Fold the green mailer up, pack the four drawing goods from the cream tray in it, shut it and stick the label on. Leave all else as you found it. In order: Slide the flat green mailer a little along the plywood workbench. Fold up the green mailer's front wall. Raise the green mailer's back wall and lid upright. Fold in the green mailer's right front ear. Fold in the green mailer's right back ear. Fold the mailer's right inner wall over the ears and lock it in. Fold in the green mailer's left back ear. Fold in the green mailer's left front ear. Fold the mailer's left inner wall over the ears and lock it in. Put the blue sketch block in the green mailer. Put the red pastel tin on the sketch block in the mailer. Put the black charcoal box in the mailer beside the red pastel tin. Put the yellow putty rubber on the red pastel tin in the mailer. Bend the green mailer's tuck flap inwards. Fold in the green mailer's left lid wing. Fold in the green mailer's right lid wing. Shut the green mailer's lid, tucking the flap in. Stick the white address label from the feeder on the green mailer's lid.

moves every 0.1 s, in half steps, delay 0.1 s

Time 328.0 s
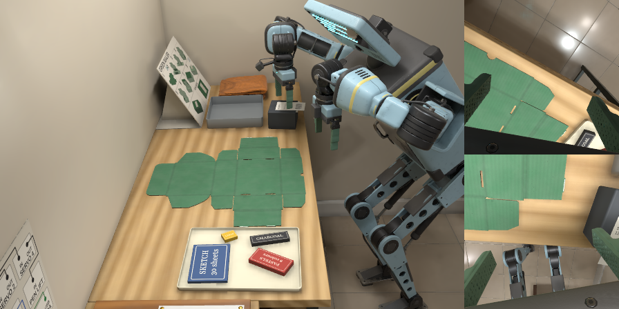C530 R534701690500600500476500597110e540657766 L556696603500600500525500403110e609660549

hold
R500494500e492512497 L500494500e494508498
R502480501e483528492 L500480500e484518498
R500466500e480530487 L500464500499500502500e477518500
R500456500e483520482 L500454500e475508504
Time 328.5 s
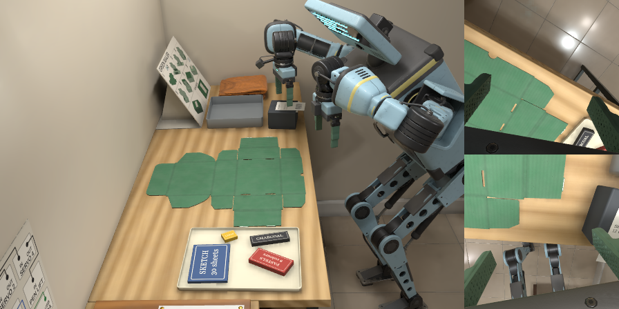C530 R534697690500600500476500597110e538660765 L556693603500600500525500403110e607662549

R500452500e488506483 L500452500e481496506
R500458500e492496487 L500458500e485490506
R500466500e496492489 L500464500e489488504
R500464500e497490488 L498464499e491482506
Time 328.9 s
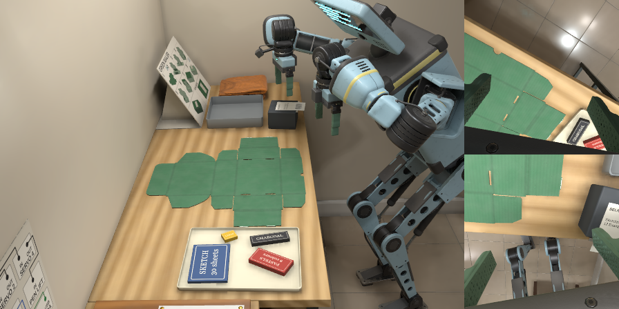C530 R534688690500600500476500597110e535662762 L557683603500600500525500403110e603662550

R500462500e497490488 L498464499e495474504
R500466500e497490488 L500466500e502468501
R500480500e500488493 L500476500e504472501
Re501494498 L500494500e503488500
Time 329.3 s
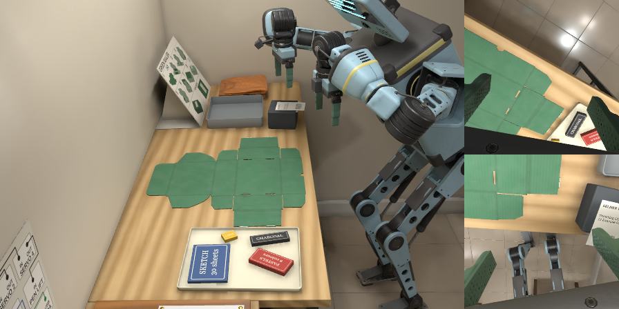C530 R534680690500600500476500597110e535659759 L556675603500600500525500403110e602656551

hold
hold
hold
R500498500
hold
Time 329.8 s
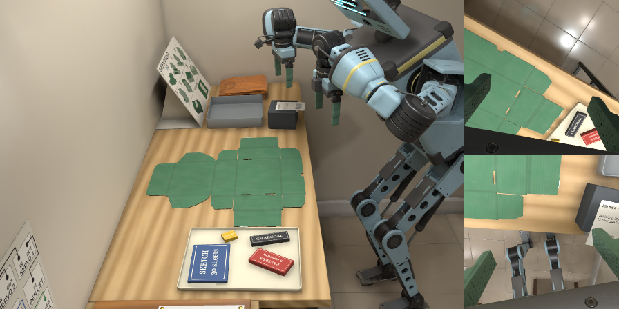C530 R534680690500600500476500597110e535659759 L556675603500600500525500403110e602655551

B500503497
B500507493
L500500497 B500512488
B499516484
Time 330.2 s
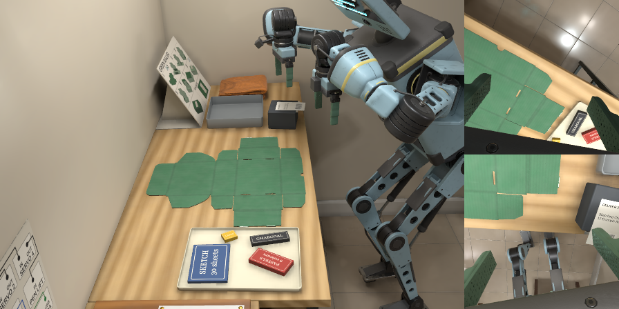C530 R534680690500600500477500597110e536659759 L556675603500600500523500403110e601655550

B499521480
B500524476
B500527473
B500530470
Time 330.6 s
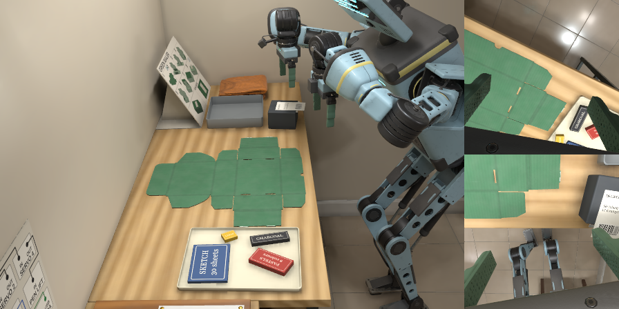C530 R537680688500600500483500599110e543659757 L553675600500600500517500401110e595655545

B499533467
B499535465
B500537463
B500538463
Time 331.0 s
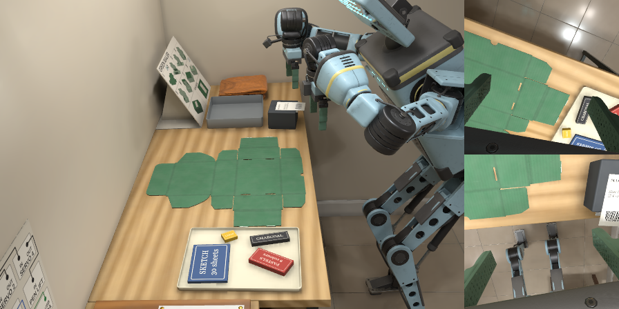C530 R541680685500600500493500600110e553659754 L548675596500600500507500400110e585655537

B500538462
B500537463
B500536463
B500535464
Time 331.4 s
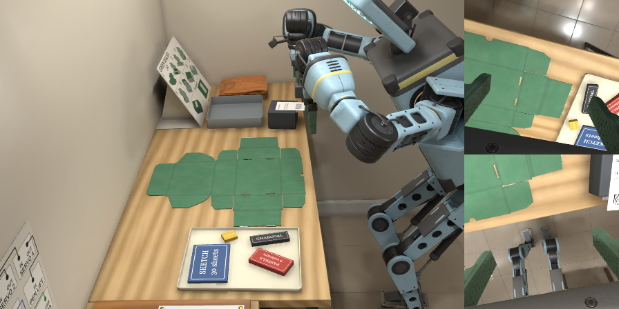C530 R545680681500600500505500600110e565659748 L542675592500600500495500400110e572655529

B500534466
B499532469
B499529471
B500526474
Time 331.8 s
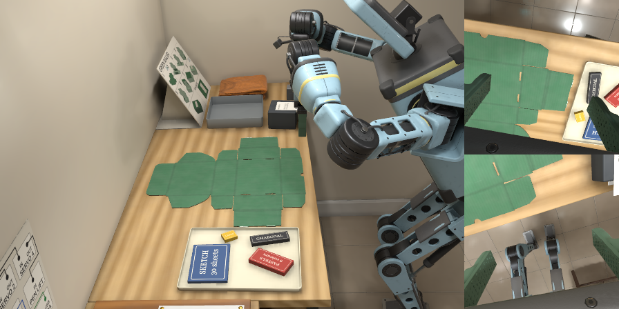C530 R549680677500600500515500599110e576659742 L537675589500600500485500401110e560655523

B500522478
B499518482
B499514486
B500510490
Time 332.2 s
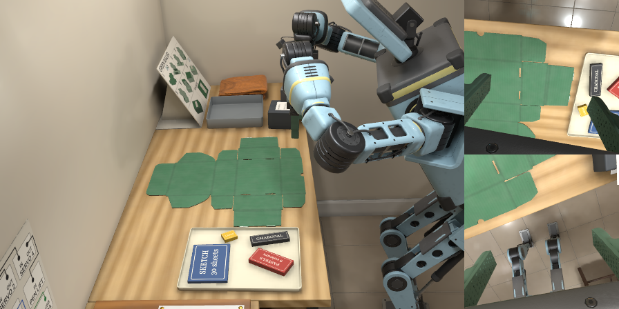C530 R551680675500600500521500598110e582659737 L533675587500600500479500402110e551655520

hold
hold
hold
hold
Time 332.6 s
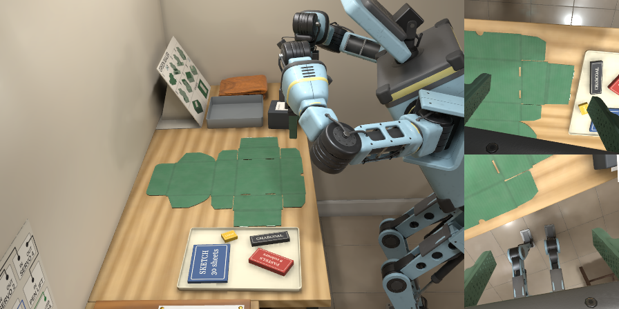C530 R551680674500600500522500597110e584659736 L532675587500600500478500402110e549655519

hold
hold
hold
hold
R500504497499506502500 L475508514507500510500e505494494
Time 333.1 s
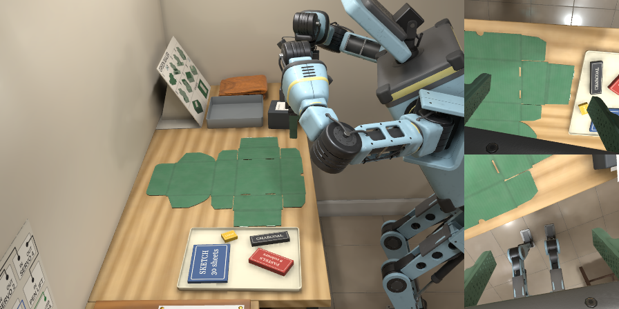C530 R551680674500600500522500597110e584659736 L532675587500600500478500402110e549655520

R500508497499510502500e507492508 L447518528516502519500e510484490
R500508497498512503500e510486510 L433520530518504523500e512488484
R499506494498512503500e508488509 L430516527517504528500e507502488
R499508494498512503500e508486506 L428510526516506532500
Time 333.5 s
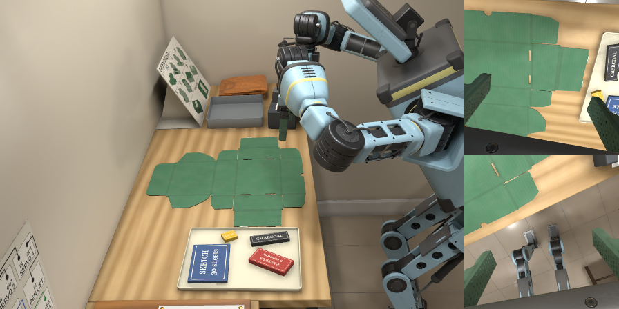C530 R551681674499600499528501596110e585657737 L523678591489599508477505403110e551653518

R499510494498514503500e508488506 L424508525515508534500
R501510496498514503500e508490506 L419504522512510537500
R501510496498514503500e508490506 L416500519510512540500
R499510494498516503500e508488506 L415494517508516543500e499526494
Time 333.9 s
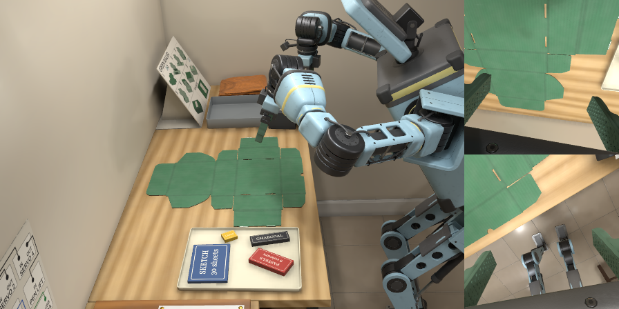C530 R551683673496600498538503593110e587655738 L506680596466592519469508405110e550656517

R498510496498516503500e508490506 L414488515505518546500
R498512496496516505500e509486504 L414482515503520550500
R499512494496518505500e510490507 L416476515499522554500
R500512493496518505500e505496504 L422468514496524559500
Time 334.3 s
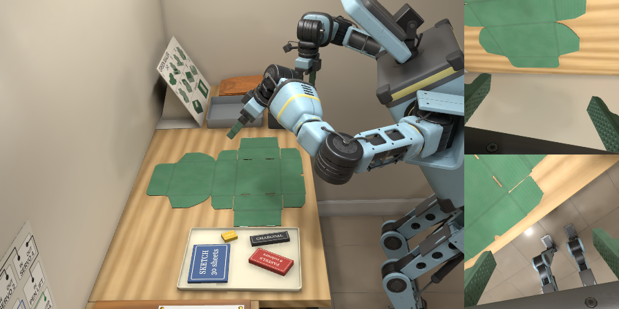C530 R551686672493600497548506587110e588653740 L488678600441576528456499410110e550661516

R499514492496518505500 L428462513492526561500
R498514493496520505500 L435456516486530565500
R499514494495522504500 L446452519481532568500
R499514494495522504500 L459450524476534569500
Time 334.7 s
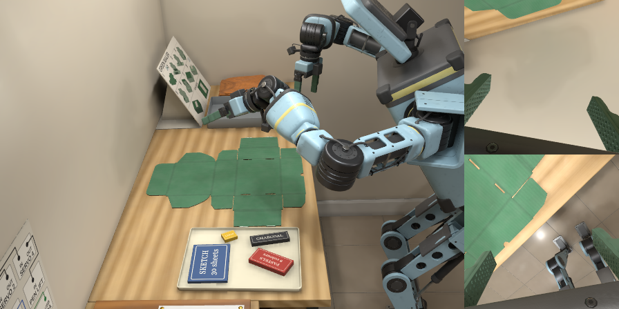C530 R550689670489599496560510579110e589652740 L472670603420547538445471422110e551665515

R499516494496522505500 L471450528472536571500e504506495
R498516493496522505500 L486454535468538573500
R498516493496522505500 L501460538465540574500
R500518493496522505500 L515474544461540573500
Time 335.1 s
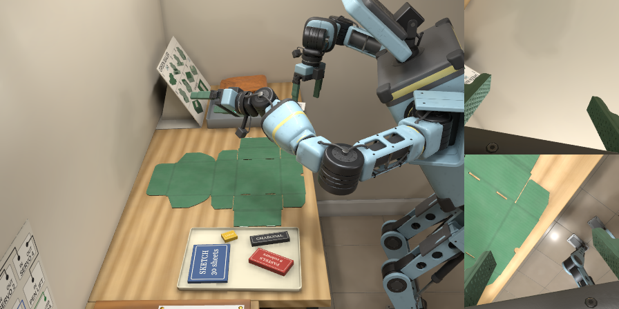C530 R550692669485599494572515567110e589653741 L465659609417513554454428447110e551666514

R500514493496522505500 L526482545458540573500
R499514494496522505500 L535496546455540574500
R498516493496522505500 L544510545453540572500
R499516492496522505500 L547526540451540568500
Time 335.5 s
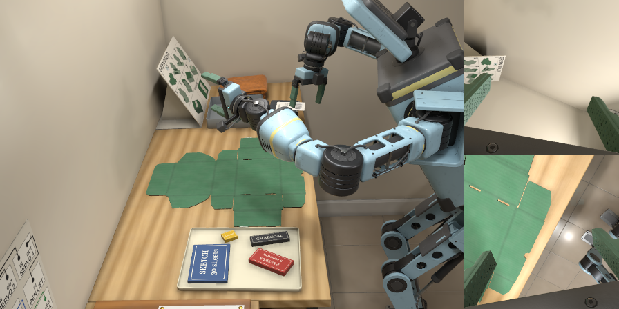C530 R550695667481598495582519554110e589655741 L470656618436494577492401486110e551667514

R500514493496522505500 L548540536452540564500
R499514494496522505500 L547552530452540561500
R499516494496520505500 L543564522450540560500
R499514494496520505500 L536572509449540554500
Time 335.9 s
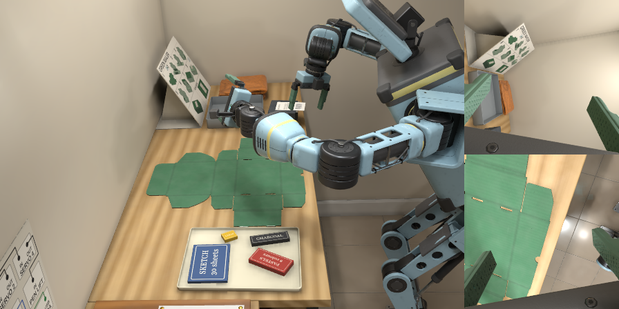C530 R550699666476597496589523539110e588656741 L480664627464502593541410518110e550663515

R499514494496520505500 L532576501450538550500
R499512494496518505500 L526578492452536547500
R499512494498518503500 L518580483453534542500
R499512494498516503500 L511578476455532536500
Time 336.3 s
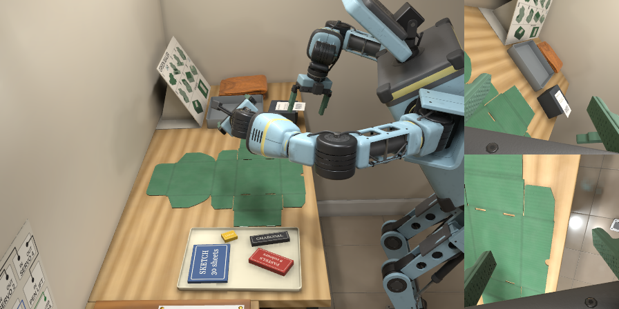C530 R550702665472596497593528524110e587657740 L487680627486529595578444529110e549659519

R499512494498516503500e495498496 L507576470456532532500
R500510497498516503500 L502572464457530528500
R500508497499516504500 L498566459458528526500
R500508497499514504500 L495562454460526523500
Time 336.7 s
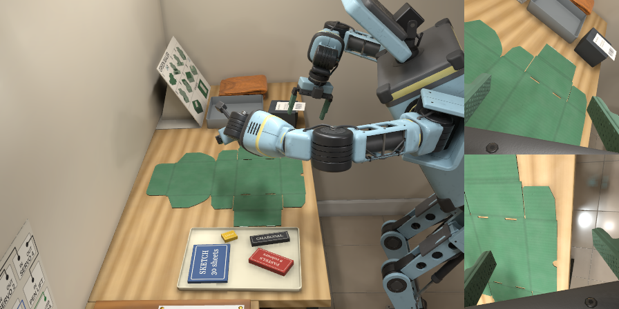C530 R550704664470595499595530512110e586657739 L489697621497557582594474521110e547656522

R500510497498512503500 L493558452460526520500
R500510497498512503500 L491552448462524517500
R498510496498512503500 L491546448462522514500
R501508496498512503500 L491544446463520512500
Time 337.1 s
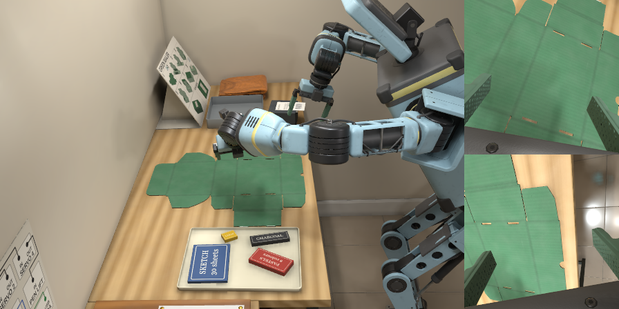C530 R549706663467594501594533502110e585658738 L488709610501578562600493507110e546654526

R500508497499512502500 L490536447466518509500
R498506499499508502500 L494522465479512504500
R500502500
hold
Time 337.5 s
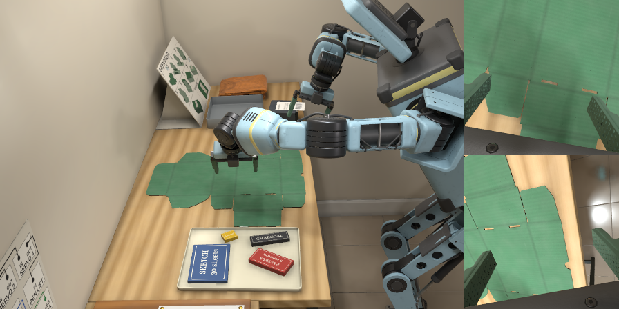C530 R549708662466594502594534494110e584659737 L486717600502590543600500495110e545652529

L502500501
R500502497500500500460 L500504503500500500480e501490506
R503520482500500500460 L500524513e496500512
R508542466501500498460 L501546528e486520522
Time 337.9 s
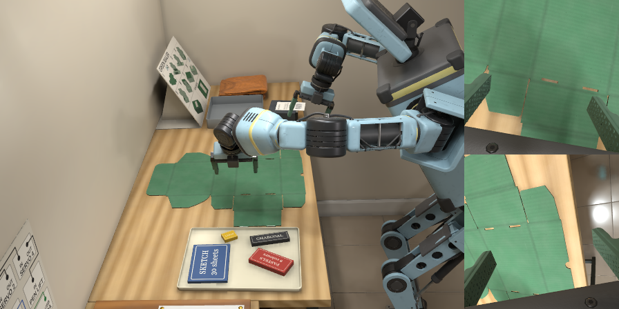C530 R549708662465594502594535494107e584659737 L486717600503590543600500494110e545652529

R512568447501500498471 L502572544498498499500e482530534
R516586435500500500500 L501586548
R526584432500498507500 L502576534
R534566438501498516500e465536436 L500552513
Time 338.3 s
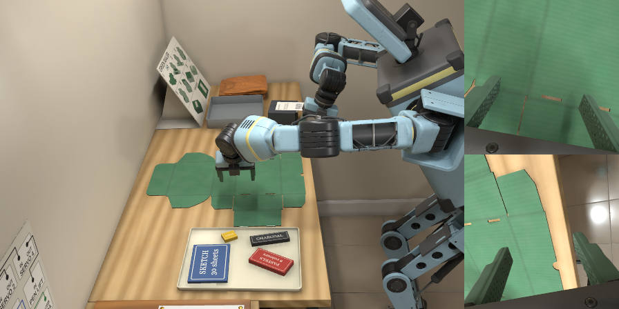C530 R552722652466594503594534494070e577667727 L487731608503591542600499495090e541658536

R536544449500500520500 L502526501
R529528464500500517500 L500510500
R518514483500500510500
hold
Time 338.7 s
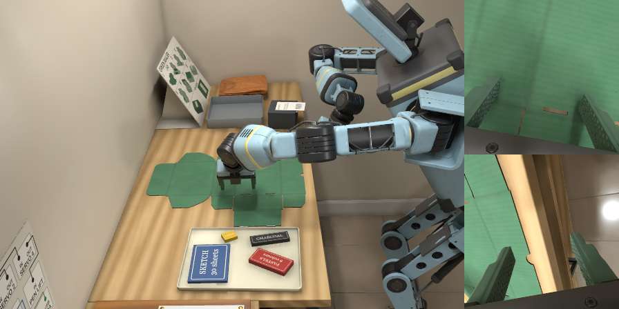C530 R559732641455589503589545495064e571673715 L487739610502591542600500495090e540662538

hold
hold
L501500498
L501504498
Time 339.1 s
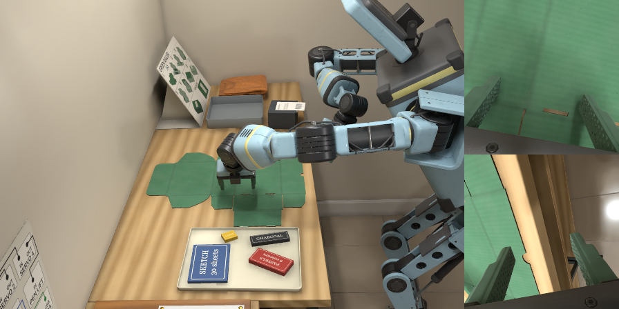C530 R560733640453588503588547494064e571674714 L487739610502591542600500495090e540662538

L500510500
L500512500
L500512500
L500512500
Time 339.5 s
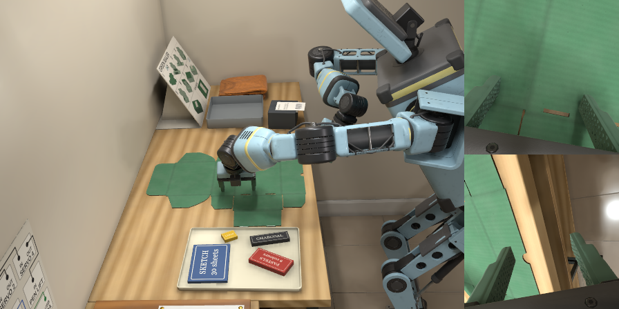C530 R560733640454588503588547494064e571674714 L487740610502591542600500495090e540662538

L500512500
L500512500
L500500500
hold
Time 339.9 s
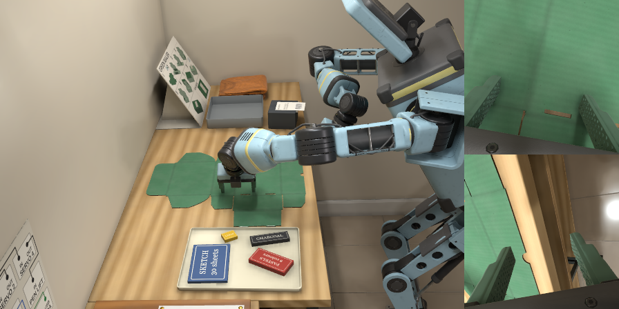C530 R560733640453588503588547494064e571674714 L487742610502591542600500495090e540663538

L500500500500500500500
hold
hold
hold
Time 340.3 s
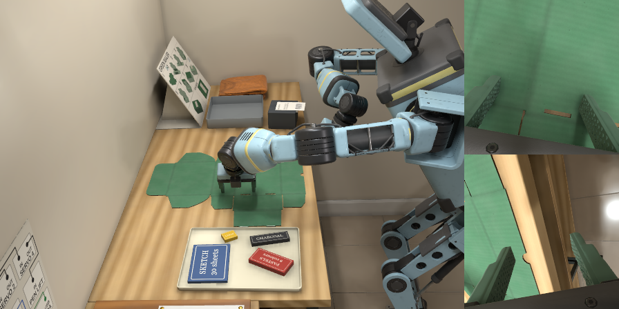C530 R560733640454588503588547494064e571674714 L487741610502591542600500495090e540663538

L499508502
L500514500
L500516500
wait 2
L503518500
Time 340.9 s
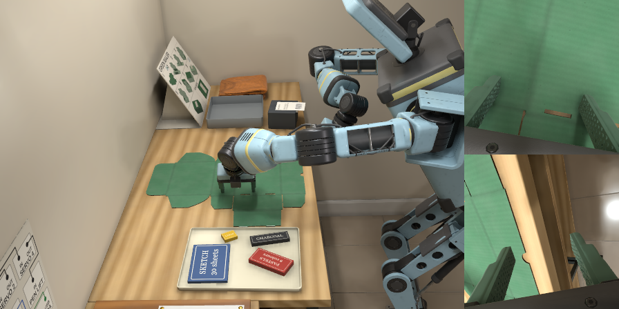C530 R560733640453588503588547494064e571674714 L486742610502591542600501495090e540664538

L503520500
L510522500500500497500
L518524499498500496500
L538524499
L556524499498502496500
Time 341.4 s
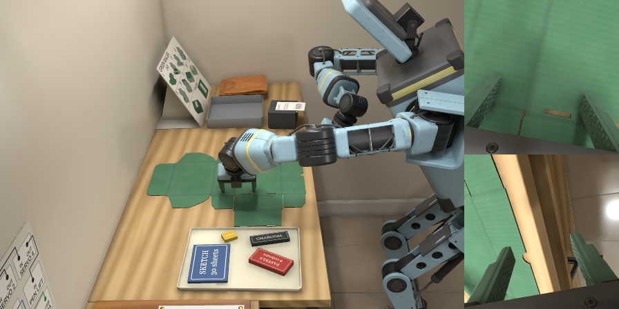C530 R560733640454588503588547494064e571674714 L487742610501590543600501496090e540664537

L566524499
L564524498
L563524500
L563524500
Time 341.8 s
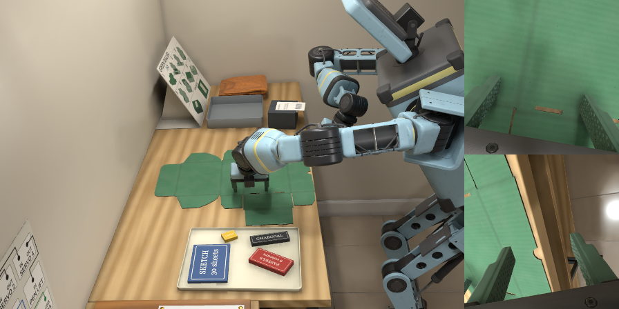C530 R560733640453588503588547494064e571674714 L498742610501590543600501496089e542660532

L554524498496504495500
L542524497
L528524499
L520524497498502496500
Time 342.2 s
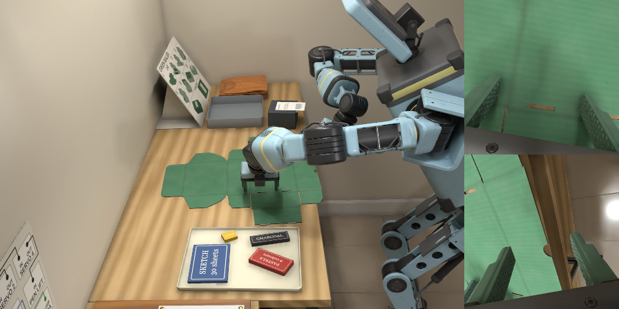C530 R560733640453588503588547494064e571674714 L505742610502590543600501494091e544658529

L514524498
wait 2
L508524499
hold
L514524498498508496500
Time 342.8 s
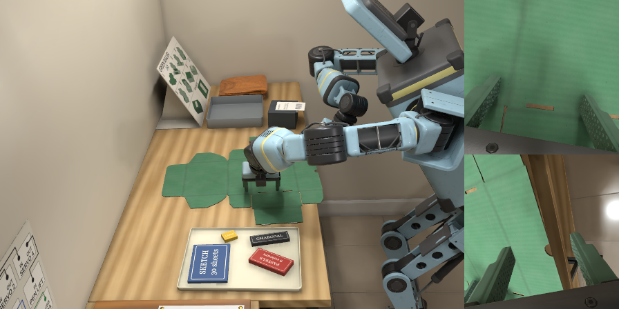C530 R560733640453588503588547494064e571674714 L506742610502590543600501494090e544658528

L524524495498514496500
L532524494496516495500
L535524494496516495500
L529524494498512496500
